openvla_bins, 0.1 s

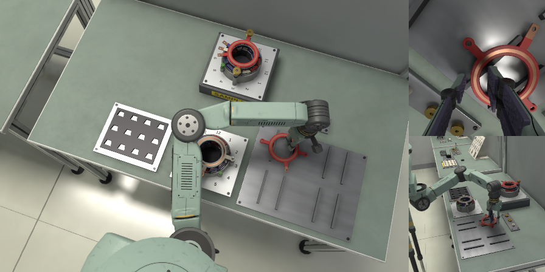R 317 18 1212, 0 31 95, -90 42 -14, 34. Base. Camera 1193, 0 -31 -95

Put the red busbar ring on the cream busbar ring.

128 128 128 128 128 128 21 128 128 128
